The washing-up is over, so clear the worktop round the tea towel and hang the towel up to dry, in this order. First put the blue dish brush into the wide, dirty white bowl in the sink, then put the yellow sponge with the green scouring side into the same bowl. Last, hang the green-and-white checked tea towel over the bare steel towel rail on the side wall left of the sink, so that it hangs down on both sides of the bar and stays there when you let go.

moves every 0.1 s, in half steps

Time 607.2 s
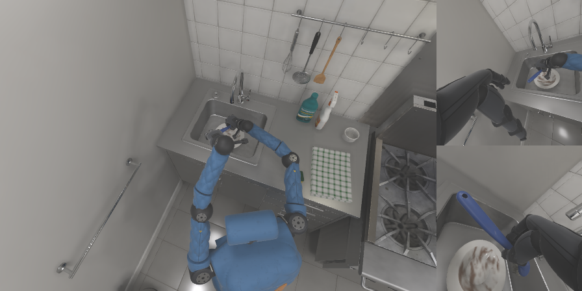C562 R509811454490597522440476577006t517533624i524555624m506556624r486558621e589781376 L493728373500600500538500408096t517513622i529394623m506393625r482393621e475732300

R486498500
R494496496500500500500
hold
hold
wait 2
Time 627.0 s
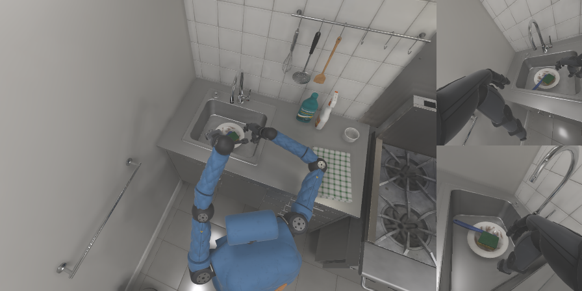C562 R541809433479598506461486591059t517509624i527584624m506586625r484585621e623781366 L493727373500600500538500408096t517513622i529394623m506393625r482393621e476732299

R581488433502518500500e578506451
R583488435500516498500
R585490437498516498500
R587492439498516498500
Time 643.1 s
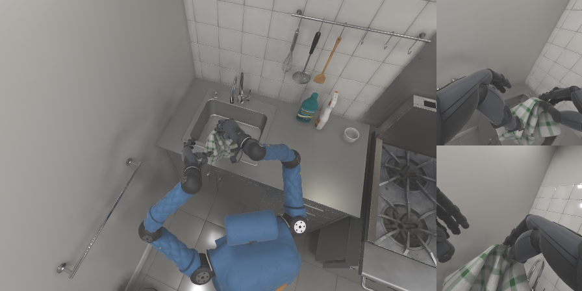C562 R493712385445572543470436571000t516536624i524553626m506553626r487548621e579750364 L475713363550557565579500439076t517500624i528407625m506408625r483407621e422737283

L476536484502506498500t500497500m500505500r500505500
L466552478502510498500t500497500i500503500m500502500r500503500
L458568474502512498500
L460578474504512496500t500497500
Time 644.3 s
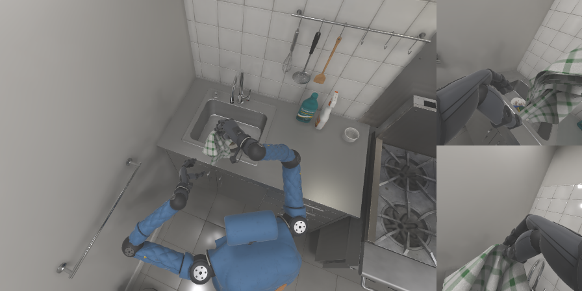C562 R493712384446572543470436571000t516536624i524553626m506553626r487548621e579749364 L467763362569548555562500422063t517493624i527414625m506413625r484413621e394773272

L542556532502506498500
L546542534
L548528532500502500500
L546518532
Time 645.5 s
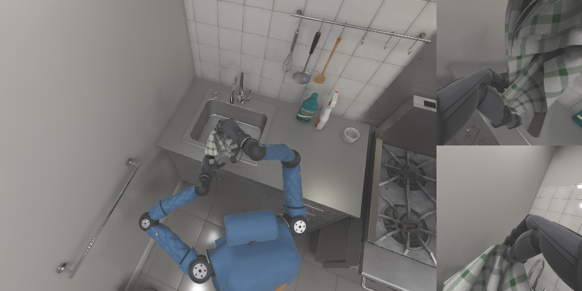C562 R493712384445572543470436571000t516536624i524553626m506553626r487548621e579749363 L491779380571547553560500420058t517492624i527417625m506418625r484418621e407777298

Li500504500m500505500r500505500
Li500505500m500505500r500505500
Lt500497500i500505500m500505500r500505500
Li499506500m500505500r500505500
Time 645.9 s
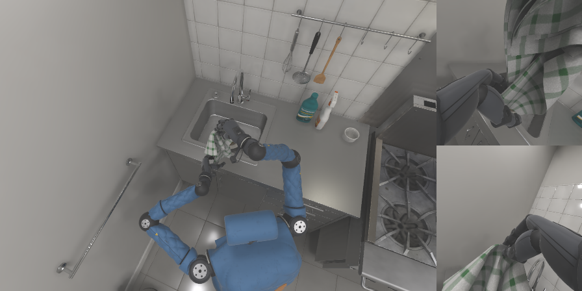C562 R493713385445572543470436571000t516536624i524553626m506553626r487548621e579750364 L491779380571547553560500420050t517490624i526423625m506424625r485424621e407777298

Lt500496500i499506500m500505500r500505500
Lt499496500i499506500m500505500r500505500
Lt499495500i499506500m500505500r500505500
Lt500495500i499507500m500505500r500505500
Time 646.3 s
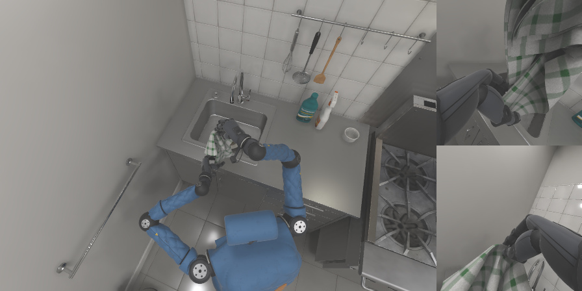C562 R493713385445572543470436571000t516536624i524553626m506553626r487548621e579750364 L491779380571547553560500420039t517485624i526430625m506430625r485430621e407777298

Lt500494500i499507500m500505500r500505500
Lt500494500i499507500m500505500r500505500
Lt500493500i499507500m500505500r500505500
Lt500493500i499507500m500505500r500505500
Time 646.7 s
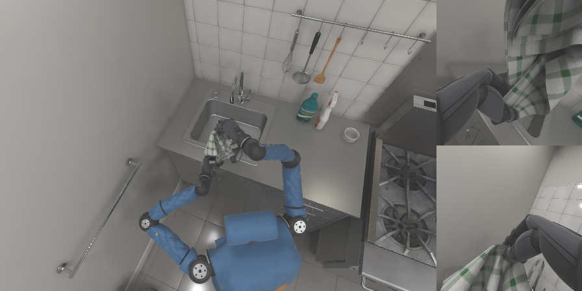C562 R493713385445572543470436571000t516536624i524553626m506553626r487548621e579750364 L491779380571547553560500420025t517478624i525438625m506436625r486436621e407777298

Lt500493499i499507499m500505500r500505500
Lt500493499i499507499m500505500r500505500
Lt500493500i499507500m500505500r500505500
Lt500495500m500505500r500505500
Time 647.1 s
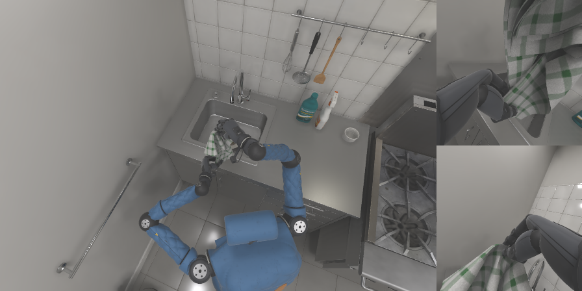C562 R493713385445572543470436571000t516536624i524553626m506553626r487548621e579750364 L491779380571547553560500420010t517470623i524446625m506442625r486442621e407777298

Lt500495500i499506499m500506500r500505500
Lt500494500m500506500r500505500
Lt500494500m500506500r500505500
Lt500493499m500506499r500506500
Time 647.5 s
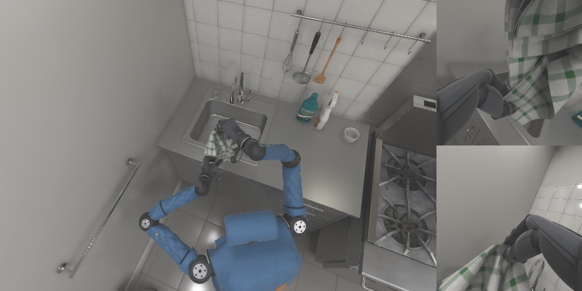C562 R493713385445572543470436571000t516536624i524553626m506553626r487548621e579750364 L491779380571547553560500420001t516466624i524450625m506448625r487448621e407777298

Lt500496499m500502499
Lt502484495i499510496m500505497
Lt503472489i499517493m500508496
Lt505465483i498521489m500510494
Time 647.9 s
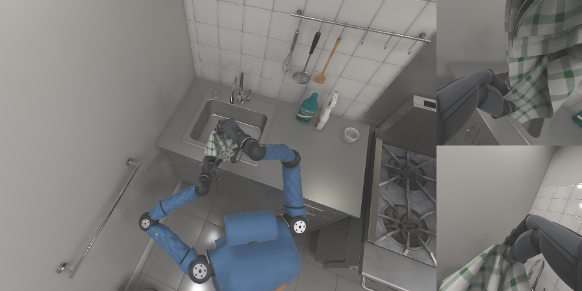C562 R493713385445572543470436571000t516536624i524553626m506553626r487548621e579750364 L491779380571547553560500420000t516465624i524449625m506450625r487452621e407777298

Li498522490
Lt505466484m500510494
hold
Lt505466484
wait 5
R502496498 L502496498
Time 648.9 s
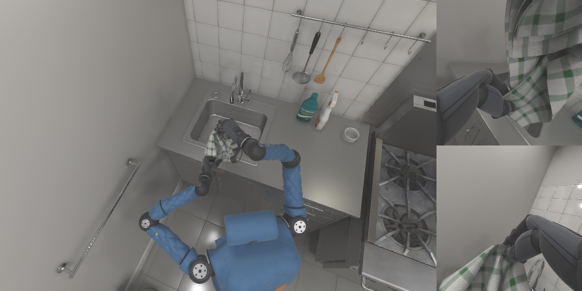C562 R493713385446572543470436571000t516536624i524553626m506553626r487548621e579750364 L491779380571547553560500420000t516464624i524449625m506450625r487452621e407777298

R502490496 L502490496
R502482494e490496500 L502482496e504500502
R502474492e488490500 L502474496e506498500
R504468494e490484498 L502468496e506488496
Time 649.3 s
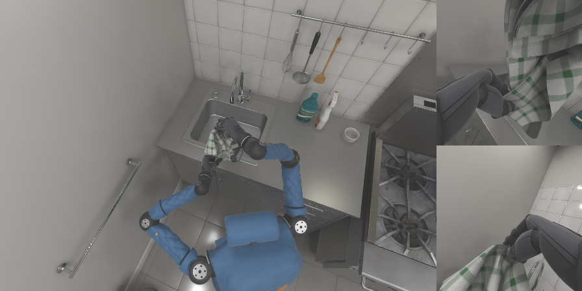C562 R493708384445572543470435570000t516536624i524553626m506553626r487548621e578748363 L491774380571547553560500420000t516464624i524449625m506450625r487452621e408776298

R504462496e490478494 L502464496e506478494
R502458498e490472492 L500458498e508474494
R500450496e490466488 L500450498e508468492
R502446496e490464488 L502446496502500500500e510464492
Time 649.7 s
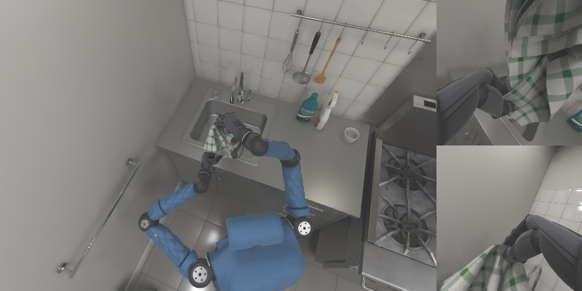C562 R493699383445572543470436571000t516536624i524553626m506553626r487548621e576741361 L491765380571547553560500420000t516464624i524449625m506450625r487452621e409769296

R502446496e490464488 L502448496e510464492
R502450498e494464490 L500450498e510464492
R502452498e496464490 L502452498e508462492
R500454498e496464490 L502454498e508462494
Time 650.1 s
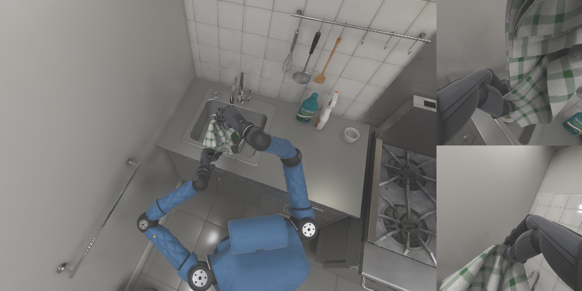C562 R494688383445572543470436571000t516536624i524553626m506553626r487548621e575732358 L492754380571547553560501420000t516464624i524449625m506450625r487452621e411761294

R500458498e496466492 L502458498e508466494
R502454498e496464492 L500454498e508464494
R502452498e496462490 L500452498e508460494
R502458496e498466492 L500458498e506464494
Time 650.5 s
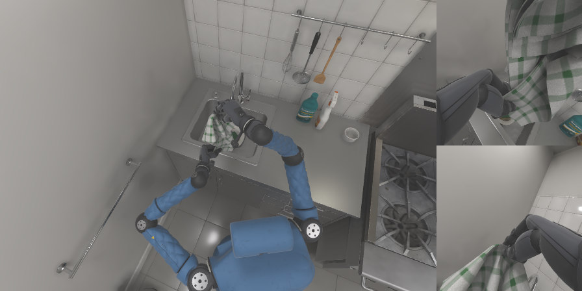C562 R494679383445572543470436571000t516536624i524553626m506553626r487548621e574723355 L492745380571546553560501420000t516464624i524449625m506450625r487452621e413752292

R502462498e496470494 L502464498e506468494
R500458498e494468492 L500458498e508466496
R500460498e496468494 L500460498e506466496
R502458498e496466494 L502458498e508464496
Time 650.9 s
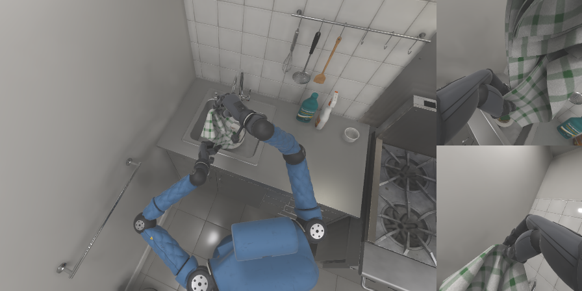C562 R493671384446572543470436571000t516536624i524553626m506553626r487548621e573716354 L491737380571547553560501420000t516464624i524449625m506450625r487452621e414744291

R502454498e496462492 L502454498e508460496
R502454498e496462492 L502454498e506462496
R502458498e496466494 L502458498e506464496
R502456498e496464494 L502458498e506464498
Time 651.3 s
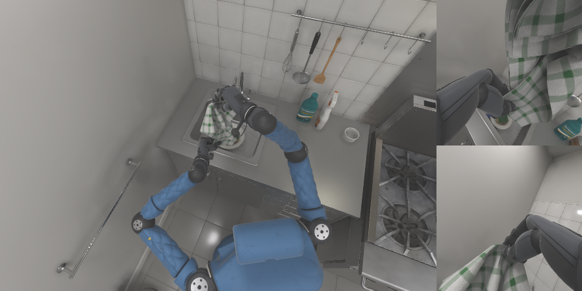C562 R493661384446572543470436571000t516536624i524553626m506553626r487548621e573707352 L491727380571546553560501420000t516464624i524449625m506450625r487452621e415735290

R500454498e494462492 L500456498e506462498
R500456496e494464494 L500456498e506462498
R502458496e496464496 L500458498e506462498
R502456498e496462496 L502456498e506462498
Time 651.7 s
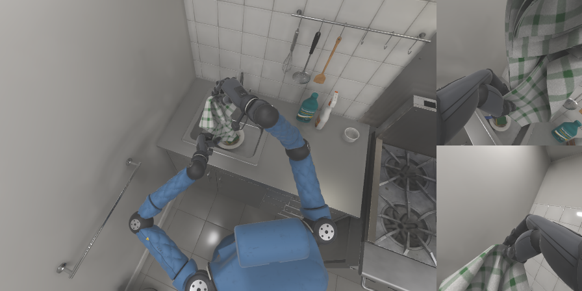C562 R493652384446572543470436571000t516536624i524553626m506553626r487548621e572698351 L491718380571547553560501420000t516464624i524449625m506450625r487452621e416727289

R502454500e494460494 L502454498e506460498
R502456498e494462494 L502456498e506462498
R502458498e494466496 L500458498e506464500
R500458498e494464496 L500458498e506464500
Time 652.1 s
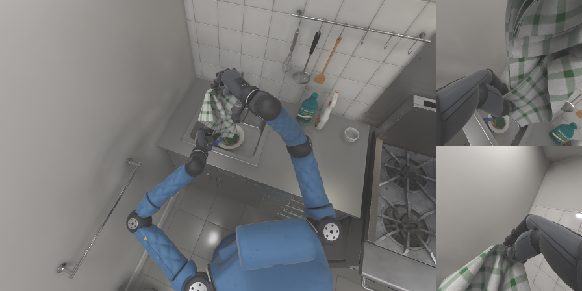C562 R493643384445572543470436571000t516536624i524553626m506553626r487548621e571690349 L491709380571547553560501420000t516464624i524449625m506450625r487452621e417718288

R500456498e494462496 L500456498500500500500e506462500
R502456496e494462496 L502456498e506462500
R502456496e492464496 L502456498e506462500
R502458498e492464496 L502458498e504464500
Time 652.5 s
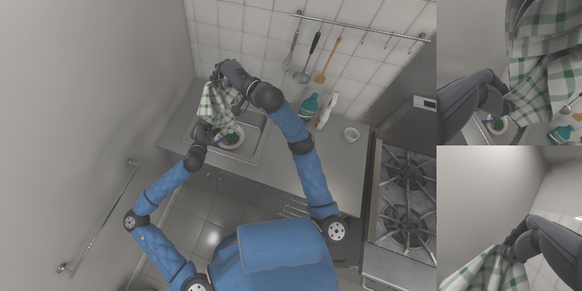C562 R493634384445572543470436571000t516536624i524553626m506553626r487548621e570682348 L491700380571547553560500420000t516464624i524449625m506450625r487452621e418710287

R502460500e492468498 L502460498e504468500
R502466498e494474502 L502466498e504472500
R502474496e494480502 L500474498e502478500
R502482498e492490500 L502484496e502488502
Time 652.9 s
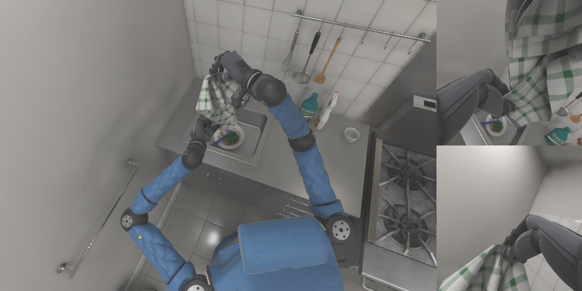C562 R493628385445572543470436571000t516536624i524553626m506553626r487548621e569676349 L491694380571547553560500420000t516464624i524449625m506450625r487452621e418703287

Re490498500 L502492496
L502494498
hold
hold
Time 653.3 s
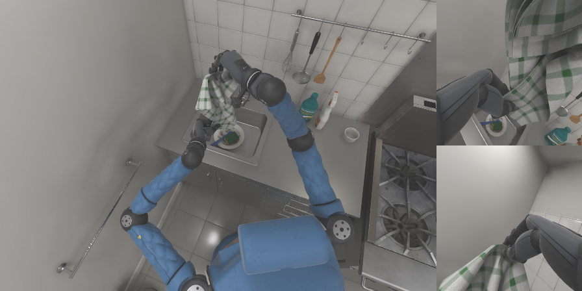C562 R493628385445572543470436571000t516536624i524553626m506553626r487548621e568675349 L491694381571547553560500420000t516464624i524449625m506450625r487452621e418703287

hold
hold
hold
hold
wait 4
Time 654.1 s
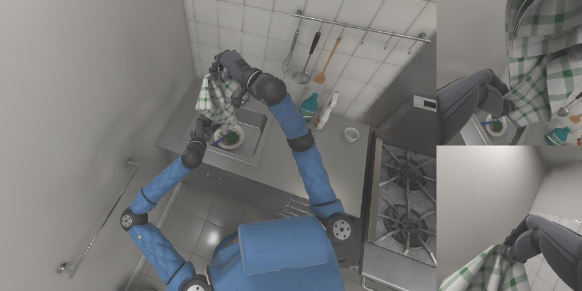C562 R493628385445572543470436571000t516536624i524553626m506553626r487548621e568675349 L491694380571547553560500420000t516464624i524449625m506450625r487452621e418703287

L496492492
L488486488
L474476480
L462466474
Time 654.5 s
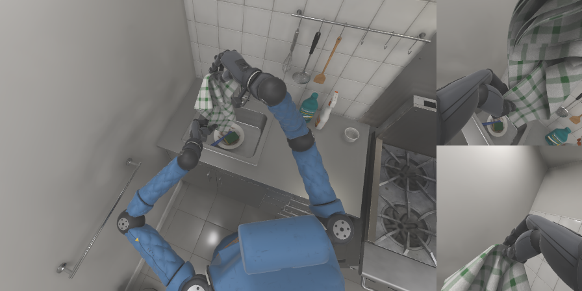C562 R493628385445572543470436571000t516536624i524553626m506553626r487548621e568675349 L487690378571547553560500420000t516464624i524449625m506450625r487452621e416702285

L450456466
L444452462498500500500
L440448461
L442448460
